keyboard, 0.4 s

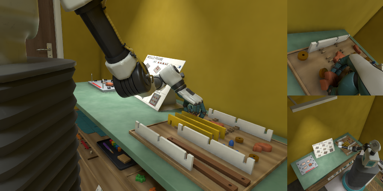R 242 313 799, 10 99 2, 87 -8 -50, 32, tips 15 23 124, 24 69 125, 6 71 125, -10 40 64, -21 39 58. Base. Camera 1126, 1 27 96, 100 -5 0

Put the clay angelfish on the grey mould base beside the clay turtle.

> d1 r12 x16 index 0 -2 0 middle 0 -2 0 ring 0 0 -3 little 0 1 -2
